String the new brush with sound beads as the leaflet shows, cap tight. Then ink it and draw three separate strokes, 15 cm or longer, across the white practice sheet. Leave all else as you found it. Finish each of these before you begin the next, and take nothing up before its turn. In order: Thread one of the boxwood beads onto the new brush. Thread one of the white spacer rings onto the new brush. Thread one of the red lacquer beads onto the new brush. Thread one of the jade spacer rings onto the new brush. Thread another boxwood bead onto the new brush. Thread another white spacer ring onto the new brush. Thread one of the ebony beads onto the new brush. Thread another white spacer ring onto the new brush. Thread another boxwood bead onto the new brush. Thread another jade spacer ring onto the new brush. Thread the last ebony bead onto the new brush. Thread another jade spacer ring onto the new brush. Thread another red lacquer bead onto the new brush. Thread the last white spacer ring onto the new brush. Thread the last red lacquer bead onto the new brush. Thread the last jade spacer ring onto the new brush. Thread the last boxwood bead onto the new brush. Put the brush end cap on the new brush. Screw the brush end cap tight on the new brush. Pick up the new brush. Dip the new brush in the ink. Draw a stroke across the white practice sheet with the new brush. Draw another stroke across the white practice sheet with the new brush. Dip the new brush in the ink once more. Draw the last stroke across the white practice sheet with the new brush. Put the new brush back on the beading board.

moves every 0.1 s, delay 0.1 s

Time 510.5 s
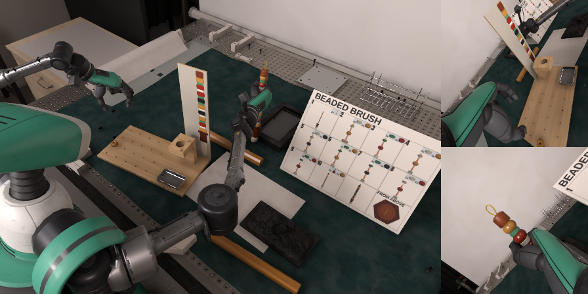C546 R530668491475500597597492525000t534579594i520543565m506540566r490537560l473589609e499665357 L415669460500600500407500464056t515489624i524418625m506418625r490460566l479461559e314652452

hold
hold
hold
hold
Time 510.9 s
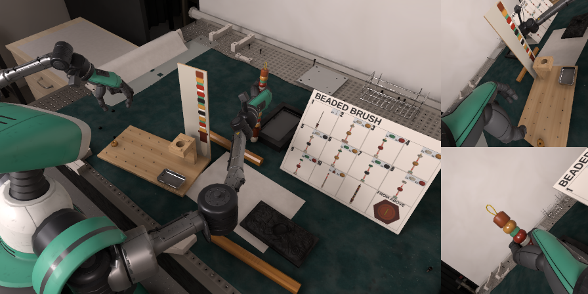C546 R530668491475500597597492525000t534579594i520543565m506540565r490537559l473589609e499665357 L415669460500600500407500464056t515489624i524418625m506418625r490460566l479461559e314652452

hold
hold
hold
hold
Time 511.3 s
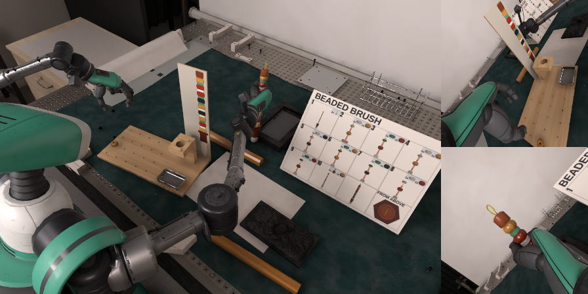C546 R530668491475500597597492525000t535578595i520543565m506540566r489537560l473589609e499665357 L415669460500600500407500464056t515489624i524418625m506418625r490460566l479461559e314652452

hold
R499498498
R497495497501500499500
R496491496501500498500
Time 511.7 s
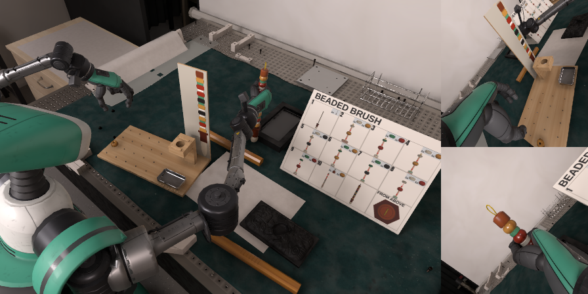C546 R529667490475499597597492525000t534579594i520543565m506540565r489537559l473589609e500665356 L415669460500600500407500464056t515489624i524418625m506418625r490460566l479461559e314652452

R496489496501500498500
R495486496502500498500
R494486496502499497500
R495484496502500497500r501502497
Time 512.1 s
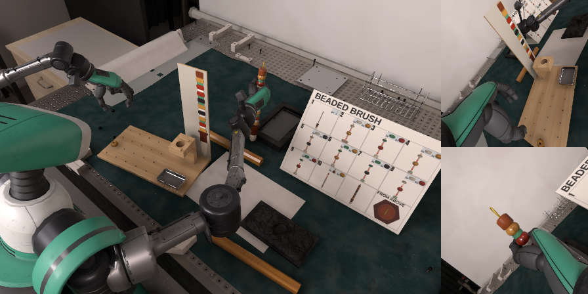C546 R527662488475498597596488525000t534579594i521543564m505540565r490536560l473589609e501662354 L415669460500600500407500464056t515489624i524418625m506418625r490460566l479461559e314652452

R496483496e502486496
R496483496501500498500r500502497e501484496
R497483496r499502498
R498484498m500502498r499502499
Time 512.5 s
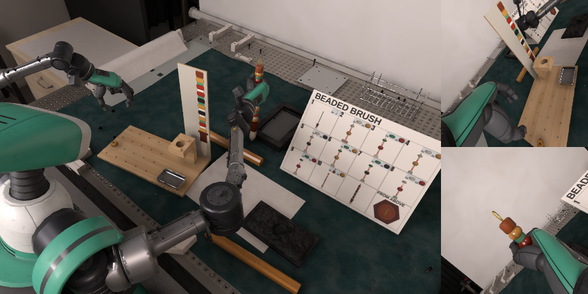C546 R526656487475497597596486524000t534579594i521543564m505539566r491537558l473589609e502657353 L415668460500600500407500464056t515489624i524418625m506418625r490460566l479461559e314652452

R500486500r499501500
R500488500
R500491500
R500494499e499493500
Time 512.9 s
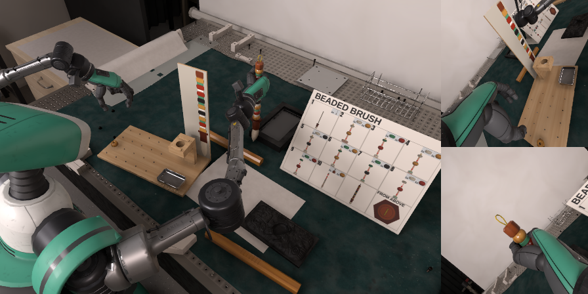C546 R526652487475497597596486524000t534578594i520542565m505541565r489538559l473589609e501654353 L415669460500600500407500464056t515489624i524418625m506418625r490460566l479461559e314652452

Rm500500499e499495501
Rr501500499
R499499500
Ri500499499r501501498
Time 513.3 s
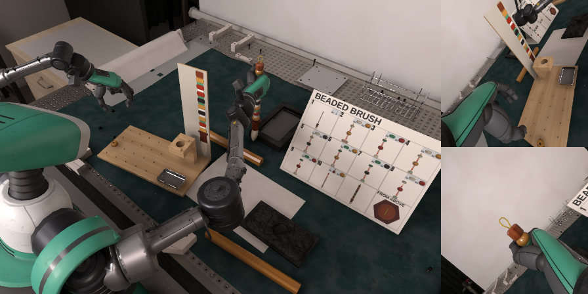C546 R526651487475497597596486524000t534578594i521543564m505540565r490536560l473589609e501653353 L415669460500600500407500464056t515489624i524418625m506418625r490460566l479461559e314652452

hold
Rr499503498
Rr499502498
Rr499501499
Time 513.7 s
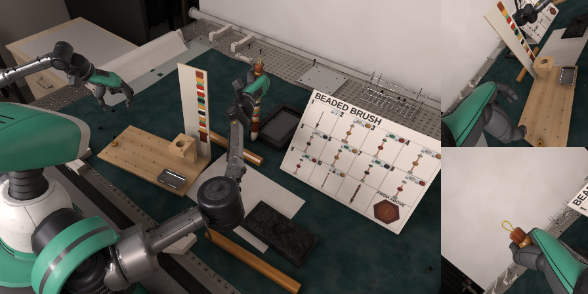C546 R526651487475497597596486524000t534578594i520542565m505539565r490538558l473589609e501653353 L415669460500600500407500464056t515489624i524418625m506418625r490460566l479461559e314652452

Rm501502498
hold
Rm500501498
hold
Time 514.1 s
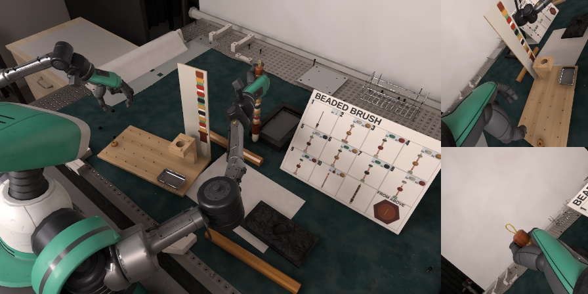C546 R526651487475497597596486524000t534578594i520542565m506541565r489537559l473589609e501653353 L415669460500600500407500464056t515489624i524418625m506418625r490460566l479461559e314652452

Rm500500499
hold
hold
Rr501501499
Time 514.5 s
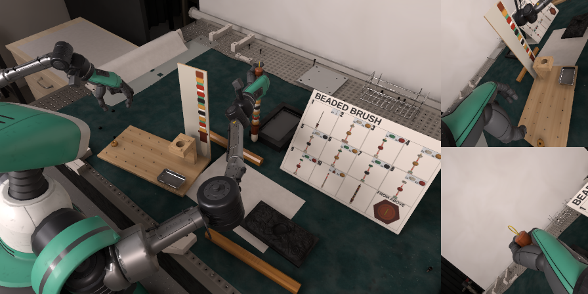C546 R526651487475497597596487524000t534579594i520543565m506540565r489537560l473589609e501652353 L415669460500600500407500464056t515489624i524418625m506418625r490460566l479461559e314652452

hold
Ri500499497
Rr500501498
Rm500500499
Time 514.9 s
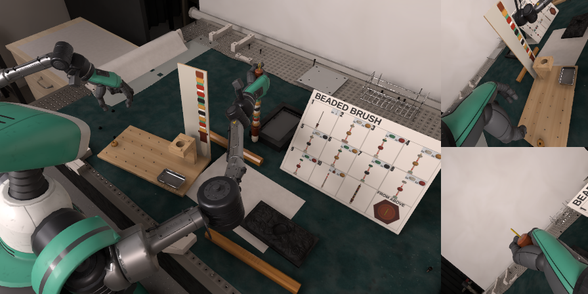C546 R526651487475497597596486524000t534578594i520542565m506540565r490536560l473589609e501653353 L415669460500600500407500464056t515489624i524418625m506418625r490460566l479461559e314652452

Rr500502497
Rm500501498
Rr500502498
R500500500i500500499
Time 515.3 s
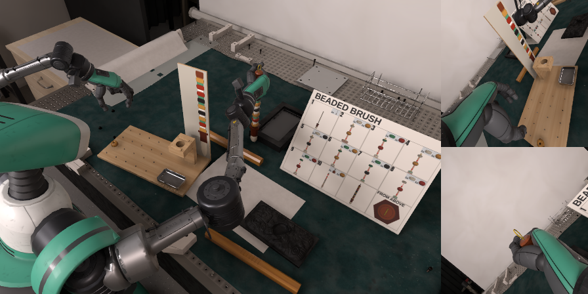C546 R526651487475497597596486524000t534578594i520542565m505540566r491537558l473589609e501652353 L415669460500600500407500464056t515489624i524418625m506418625r490460566l479461559e314652452

Rm500500497r499501500
hold
hold
Ri501500497
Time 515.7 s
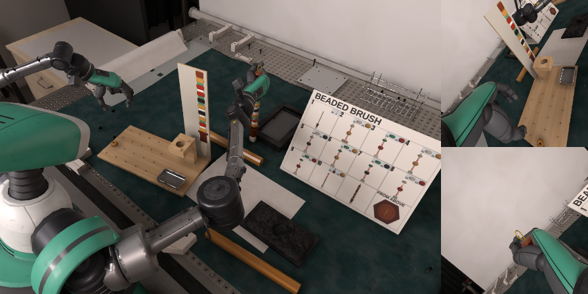C546 R526651487475497597596486524000t534578595i520543566m505540565r490537559l473589609e501652353 L415669460500600500407500464056t515489624i524418625m506418625r490460566l479461559e314652452

Ri501499497
hold
Ri500499497m501501497
Rr500501499
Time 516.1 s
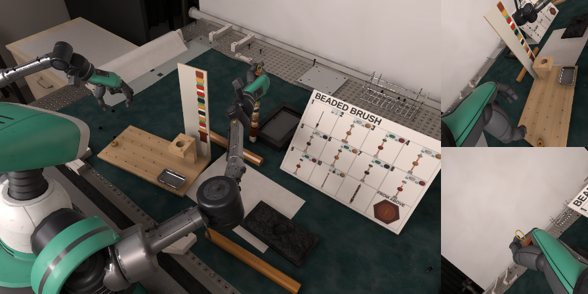C546 R526651487475497597596486524000t534578594i521543565m505540565r490537560l473589609e501652353 L415669460500600500407500464056t515489624i524418625m506418625r490460566l479461559e314652452

hold
Rm500501498
hold
Ri500499498
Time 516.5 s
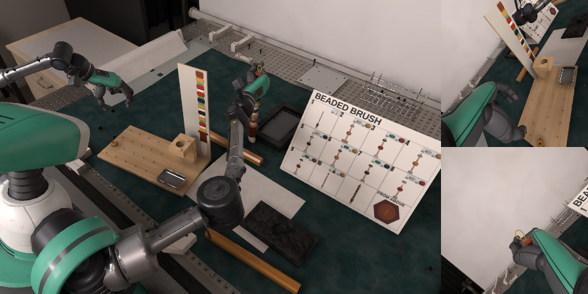C546 R526651487475497597596486524000t534578594i521543565m506540565r490537559l473589609e501652353 L415669460500600500407500464056t515489624i524418625m506418625r490460566l479461559e314652452

hold
hold
hold
hold
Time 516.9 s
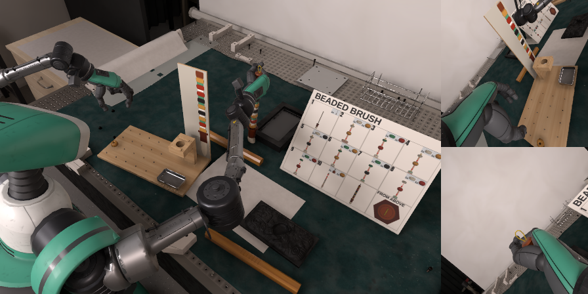C546 R526651487475497597596486524000t534578594i520542566m506540565r490537559l473589609e501652353 L415669460500600500407500464056t515489624i524418625m506418625r490460566l479461559e314652452

hold
hold
Ri500499497
hold
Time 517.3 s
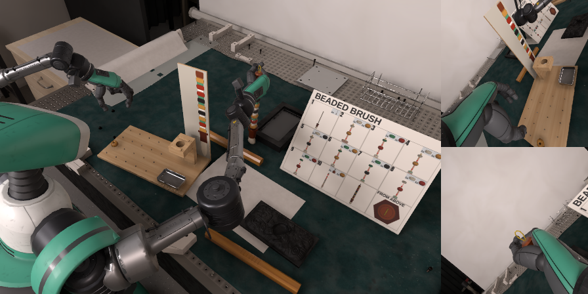C546 R526651487475497597596486524000t536577596i520543566m505540566r490537559l473589609e501652353 L415669460500600500407500464056t515489624i524418625m506418625r490460566l479461559e314652452

hold
Rm500501496
Ri501500498
Rm500501497
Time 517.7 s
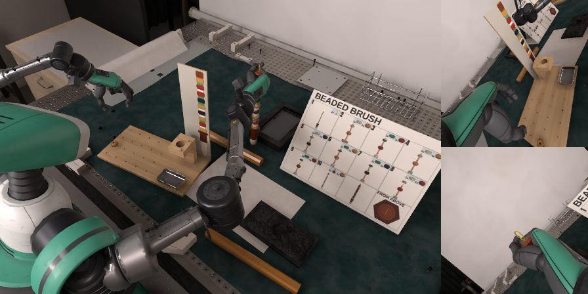C546 R526651487475498597596486524000t534578594i521542565m505540565r490537559l473589609e501652353 L415669460500600500407500464056t515489624i524418625m506418625r490460566l479461559e314652452

Rm500501498r500501499
hold
Ri500499497
hold
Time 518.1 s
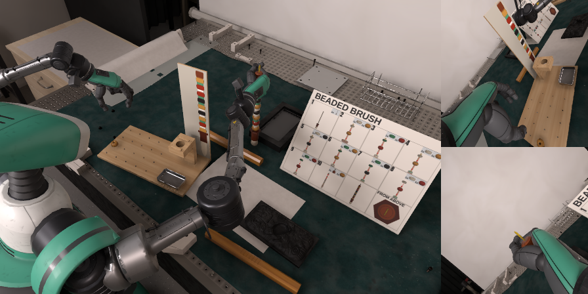C546 R526651487475498597596485524000t534579594i521543566m505540565r490537559l473589609e501652353 L415669460500600500407500464056t515489624i524418625m506418625r490460566l479461559e314652452

Rm501501498
R500500500
R499504500
R499508499
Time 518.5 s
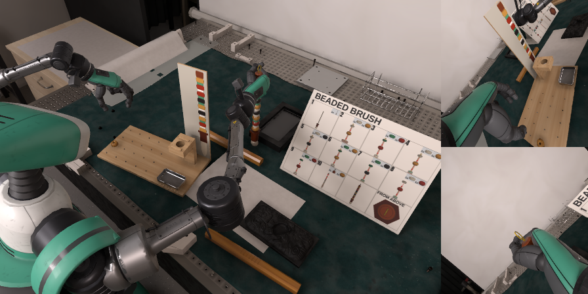C546 R526651487475498597596485524000t534578594i521543566m506540565r490537559l473589609e501653353 L415669460500600500407500464056t515489624i524418625m506418625r490460566l479461559e314652452

R500513499m500501498
R501517500
R500521501
R499522501r500502498
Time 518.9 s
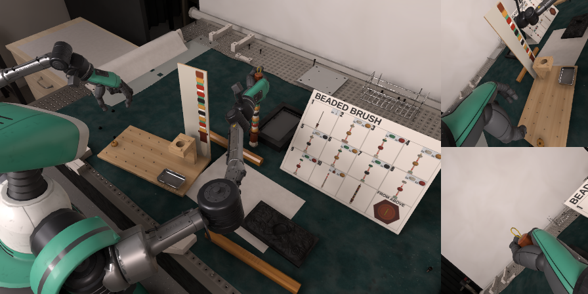C546 R525657487475499597596485524000t534579593i521543565m506540565r490536560l473589609e501655353 L415668460500600500407500464056t515489624i524418625m506418625r490460566l479461559e314652452

R500523501r500503497
R501521501r500501498
R500521500i499499498
R500519500i499499499
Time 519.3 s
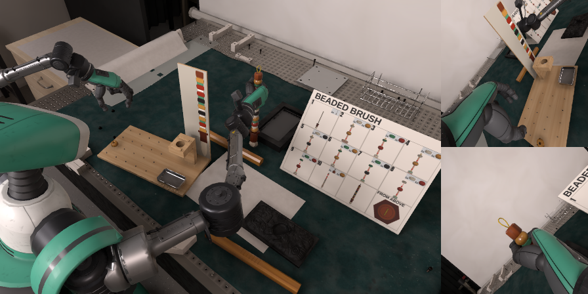C546 R525663487475499597596485524000t534579593i521542564m506540565r490537559l473589609e501659353 L415669460500600500407500464056t515489624i524418625m506418625r490460566l479461559e314652452

R500518500r500501499
R501516500
R501511500
hold
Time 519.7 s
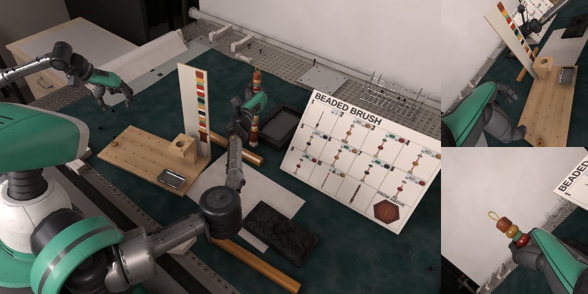C546 R525668487475499597596486524000t535578594i520542565m506540565r490536560l473589609e501662353 L415669460500600500407500464056t515489624i524418625m506418625r490460566l479461559e314652452

hold
hold
hold
Rm500501498
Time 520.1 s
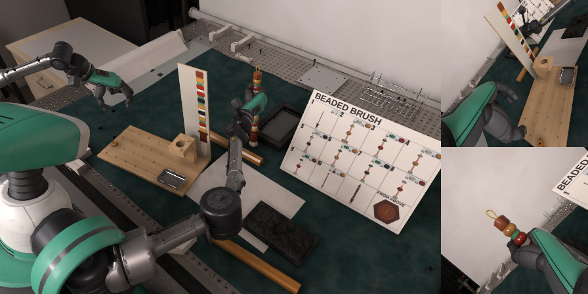C546 R525668487475498597596486524000t539577595i519541566m505539566r489534561l473589609e501663353 L415669460500600500407500464056t515489624i524418625m506418625r490460566l478461559e314652452

hold
hold
Rt499506491
Rt507507487
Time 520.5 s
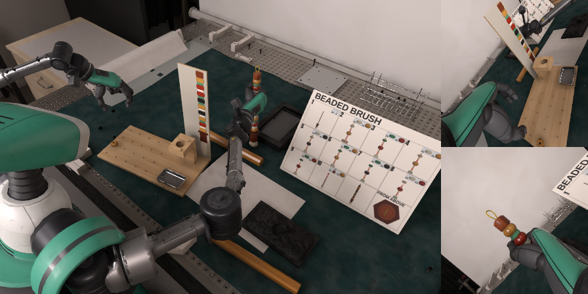C546 R525668487475498597596486524000t538576596i520539566m505538566r490534561l473589609e501663353 L415669460500600500407500464056t515489624i524418625m506418625r490460566l478461559e314652452

Rt504507489
Rt500506492
hold
Rt500504495r500503497
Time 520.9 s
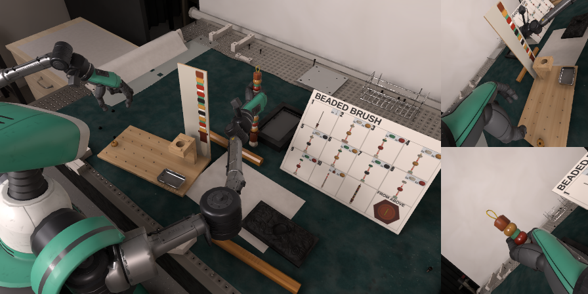C546 R525669487475499597596485524000t545580588i520541566m505540566r490537560l473589609e501663353 L415669460500600500407500464056t515489624i524418625m506418625r490460566l479461559e314652452

Rt504506490
Rt500505492i500500498
Rr500501499
Rt496504495i500500498
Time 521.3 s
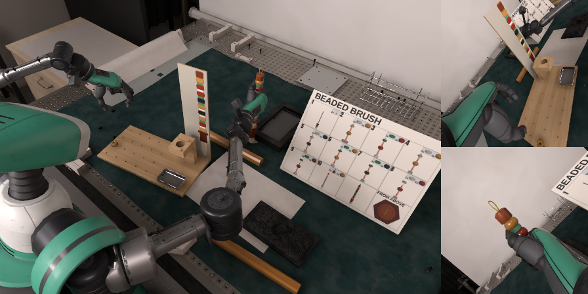C546 R525669487475499597596485524000t551581583i520542566m505540566r490537560l472589609e501663353 L415669460500600500407500464056t515489624i524418625m506418625r490460566l479461559e314652452

Rt496504495
Rt496505495i500500498
Rt495505495
Rt495505494
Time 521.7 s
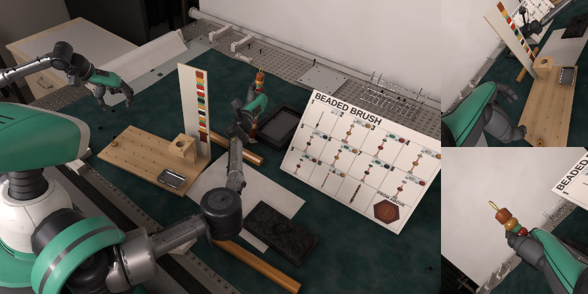C546 R526669487475499597596485524000t552583580i520542567m505540566r490537560l472589609e501663353 L415669460500600500407500464056t515489624i524418625m506418625r490460566l479461559e314652452

Ri500500498
hold
Rt495504494
Rt495504494i499499498
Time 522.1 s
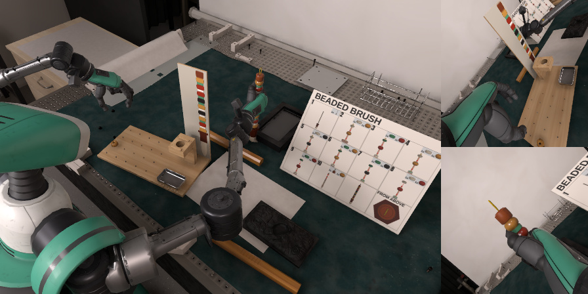C546 R526669487475499597596485524000t553584578i521542567m505540566r490537560l472589609e501663353 L415669460500600500407500464056t515489624i524418625m506418625r490460566l479461559e314652452

hold
Rt494504495i500499498
hold
Ri500500498
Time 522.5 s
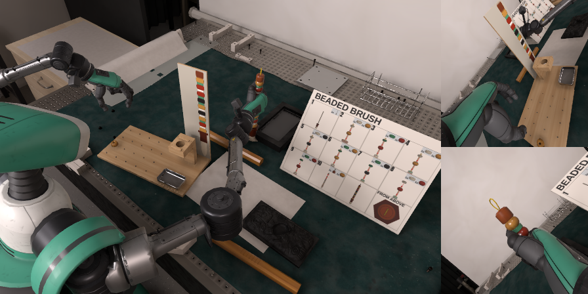C546 R526669487475499597596485524000t552584576i520542568m505539566r490536561l472589609e501663353 L415669460500600500407500464056t515489624i524418625m506418625r490460566l479461559e314652452

hold
Ri500500498m500502497
Rt495503498
hold
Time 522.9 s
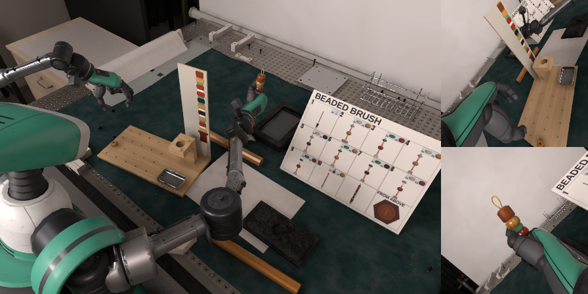C546 R525669487475499597596486524000t553584576i520542569m506540566r490536560l472589609e501663353 L415669460500600500407500464056t515489624i524418625m506418625r490460566l479461559e314652452

Rt495503498i500500498
hold
hold
Rt494504495
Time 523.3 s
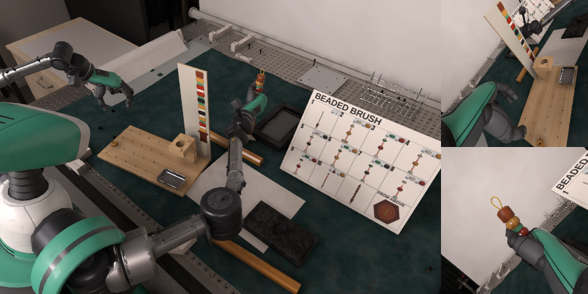C546 R525669487475498597596486524000t552584577i521542569m506540565r490536560l472589609e501663353 L415669460500600500407500464056t515489624i524418625m506418625r490460566l479461559e314652452

Rt495504496i500499499
Rt495503497m499500498
Rt494503496
Rt494503497m499501497
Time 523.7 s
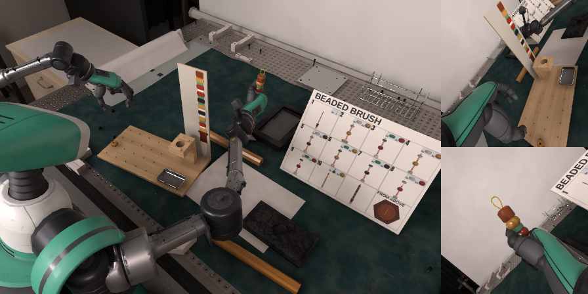C546 R525669487475498597596486524000t551584575i521542570m506539565r490536560l472589609e501663353 L415669460500600500407500464056t515489624i524418625m506418625r490460566l479461559e314652452

Rt496503498
Rt495503497m500502499
Ri499499498
Rt494503497
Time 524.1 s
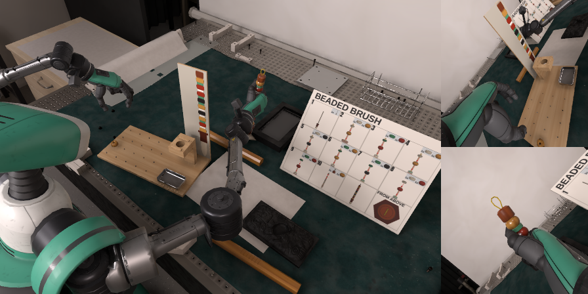C546 R525669487475498597596486524000t553584576i521543571m506539565r490536560l472589609e501663353 L415669460500600500407500464056t515489624i524418625m506418625r490460566l479461559e314652452

Rt494503497
Rt495503497i500499498
Rt494504496
Rt494504496r500502498
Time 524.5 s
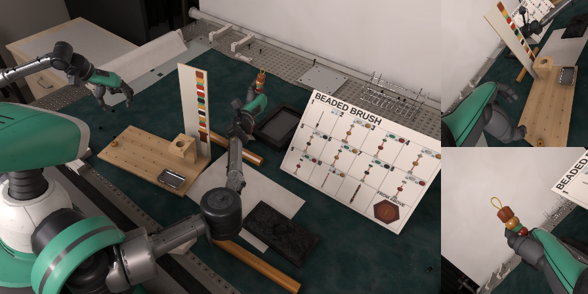C546 R525669487475498597596486524000t554582578i521544572m506539565r490536561l472589609e501663353 L415669460500600500407500464056t515489624i524418625m506418625r490460566l478461559e314652452

hold
Ri500499498
Rt496504497
Rt495505498
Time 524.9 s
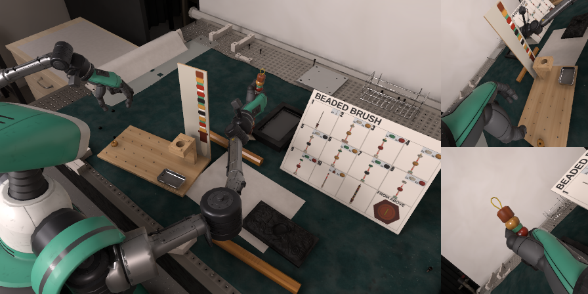C546 R525669487475498597596486524000t553583577i521544572m506538565r490536560l472589609e501663353 L415669460500600500407500464056t515489624i524418625m506418625r490460566l478461559e314652452

Rt497505499
Rt497504499
Rt495504497
Rt495503497
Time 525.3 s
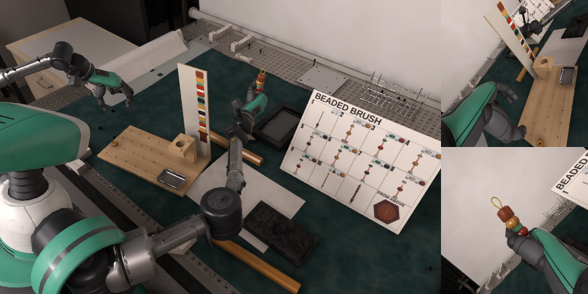C546 R525669487475498597596486524000t556583580i521544572m506539565r490536560l472589609e501663353 L415669460500600500407500464056t515489624i524418625m506418625r490460566l478461559e314652452

Rt493504496i499499499
hold
hold
Rt495504496i500499498
